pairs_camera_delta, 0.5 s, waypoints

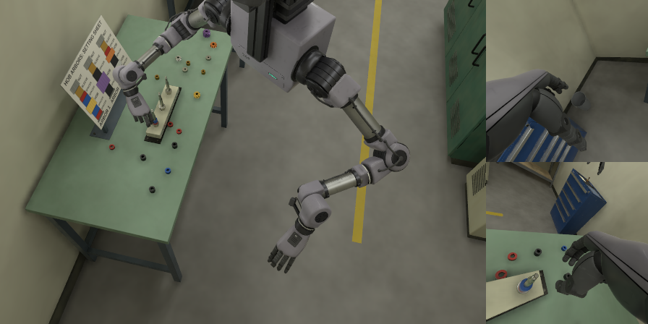R -426 -192 1835, -3 49 87, 55 74 -40, 40, tips 15 19 124, 23 74 125, 5 74 125, -11 40 66, -27 37 59. L 139 299 1415, -3 50 87, 69 -62 38, 96, tips 15 12 123, 26 -105 124, 5 -106 125, -16 -106 122, -40 -102 103. Base. Camera 1677, 3 -50 -87

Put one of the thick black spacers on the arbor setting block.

R: position x=-33 y=+147 z=+39 rotation rx=-0.7 ry=+10.1 rz=+18.0 grip=+1 thumb thumb_x=+0 thumb_y=+0 thumb_z=+0 index index_x=+0 index_y=+0 index_z=+0 middle middle_x=+0 middle_y=+0 middle_z=+0 ring ring_x=+0 ring_y=+0 ring_z=+0 little little_x=+0 little_y=+0 little_z=+0 | L: position x=+0 y=+0 z=+0 rotation rx=+0.0 ry=-0.1 rz=+0.0 | base forward=+0 left=+0 turn_left=+0.0
